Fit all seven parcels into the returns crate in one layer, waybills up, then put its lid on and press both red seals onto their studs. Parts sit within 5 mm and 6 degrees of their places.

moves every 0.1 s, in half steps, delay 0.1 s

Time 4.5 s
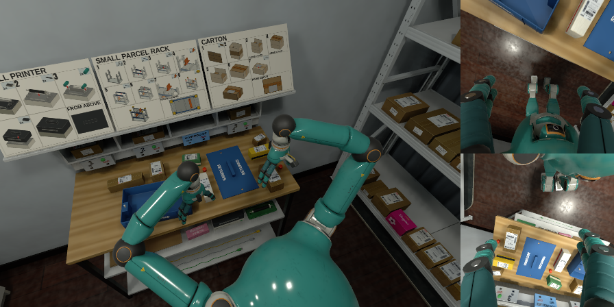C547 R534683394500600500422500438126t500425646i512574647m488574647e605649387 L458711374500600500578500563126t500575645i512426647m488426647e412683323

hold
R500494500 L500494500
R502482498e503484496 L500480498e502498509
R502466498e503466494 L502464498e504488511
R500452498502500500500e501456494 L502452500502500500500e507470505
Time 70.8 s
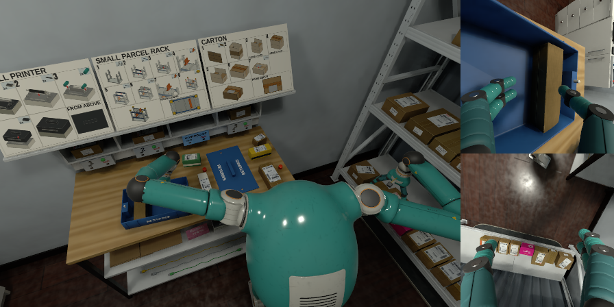C547 R676749410500600500442500582126t500425646i512574647m488574647e686694336 L393750412451574455423438482067t500543645i512458647m488458647e413672372

L474492495509502473500
L474494495511502474500
L474496495511502474500
L475498493509502473500
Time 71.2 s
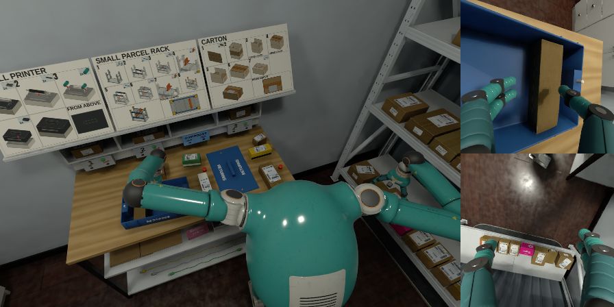C547 R676749410500600500442500582126t500425646i512574647m488574647e686694336 L388749411466586461412456480067t500543645i512458647m488458647e413668365

L475496493509502473500
L477496494509502471500
L477496494509502471500
L477498494509502473500
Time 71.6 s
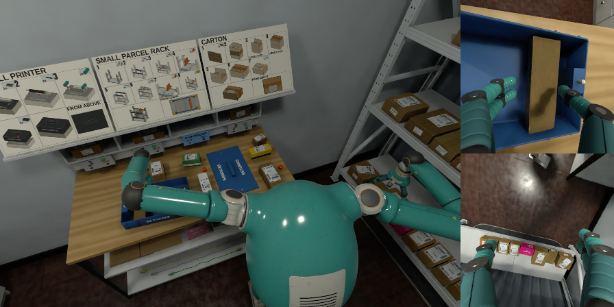C547 R676749410500600500442500582126t500425646i512574647m488574647e686694336 L383748410484593468405477479067t500543645i512458647m488458647e414667362

L482500497508502477500
L490502498508500481500
L496502499505500487500
L500502500504500491500
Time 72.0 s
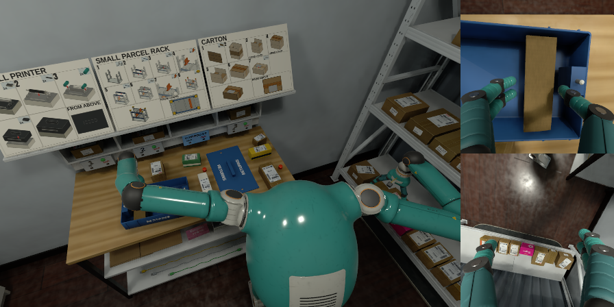C547 R676749410500600500442500582126t500425646i512574647m488574647e686694336 L380748409501596474402495479067t500543645i512458647m488458647e413667362

L500502500
hold
hold
hold
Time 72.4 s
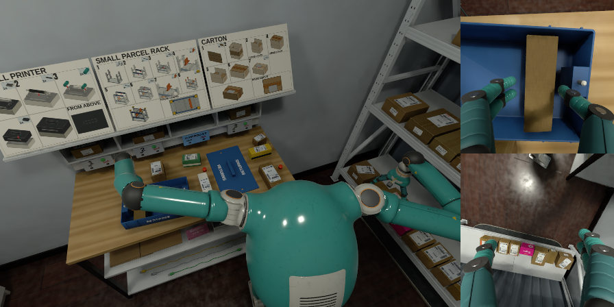C547 R676749410500600500442500582126t500425646i512574647m488574647e686694336 L380748409505597475402500479067t500543645i512458647m488458647e413668363

hold
L502502500
L502506500
L500508500
L500508500
L500510500
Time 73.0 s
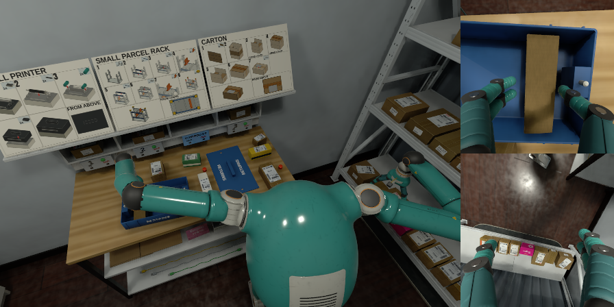C547 R676749410500600500442500582126t500425646i512574647m488574647e686694336 L380749409505597475402500479067t500543645i512458647m488458647e413668363

L500510500
L500512502
L500512502
L500510500
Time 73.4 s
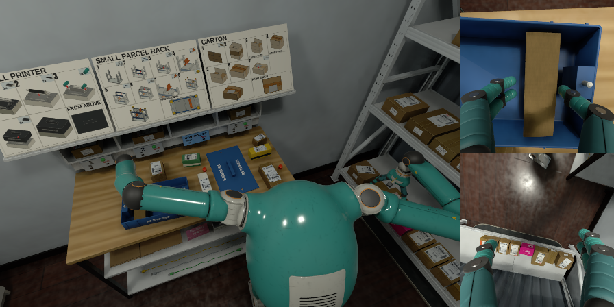C547 R676749410500600500442500582126t500425646i512574647m488574647e686694336 L380751409505597475402500479068t500543645i512458647m488458647e413668364

L500510500
L500508502
L498508502
L498506500
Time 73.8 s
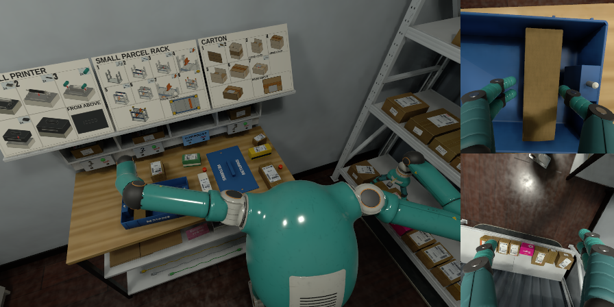C547 R676749410500600500442500582126t500425646i512574647m488574647e686694336 L380753409505597475402500479068t500543645i512458647m488458647e413669365

Lt500500501
L498504498
Lt500501501
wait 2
L496502499t500500499i500505500m500505500
L492502499
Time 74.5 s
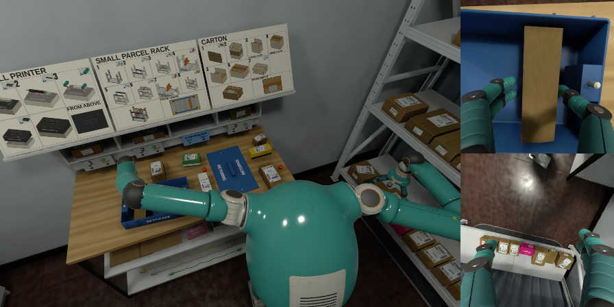C547 R676749410500600500442500582126t500425646i512574647m488574647e686694336 L380754409504597475402499479066t500542646i512458647m488458647e413669365

L493502497i500505500m500505500
L493502497t500502500i500505500m500505500
Li500505500m500505500
Li500505500m500505500
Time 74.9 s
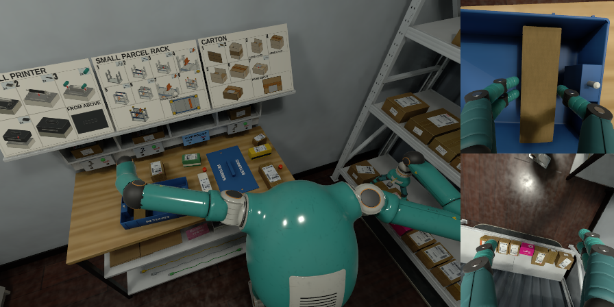C547 R676749410500600500442500582126t500425646i512574647m488574647e686694336 L379754409504597475402499479059t500540645i512464647m488464647e413669365

Li500505500m500505500
Li500505500m500505500
Li500505500m500505500
Lt500494499i500504499m500503499
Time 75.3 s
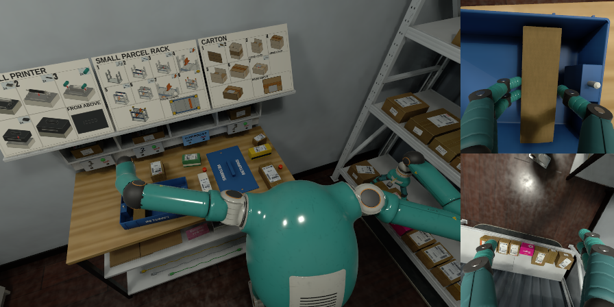C547 R676749410500600500442500582126t500425646i512574647m488574647e686694336 L379754409505597475402499479055t500540645i512469647m488469647e413669365

Lt500482497i500511497m500511497
Lt500471493i500518494m500518494
Lt500471492i500521493m500521494
Lt500470492i500523493m500523494
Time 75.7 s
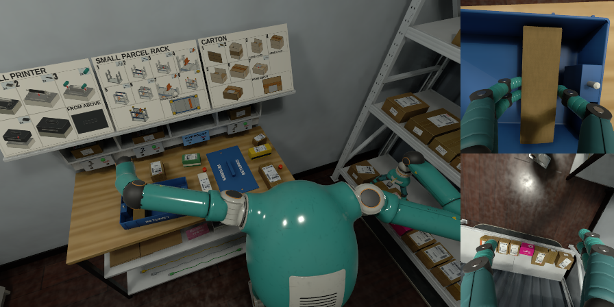C547 R676749410500600500442500582126t500425646i512574647m488574647e686694336 L378754409505597475402499479050t500538645i512470646m488470646e413669365

hold
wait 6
L502498500500500502500
L504496501499500506500
L504492499498500510500
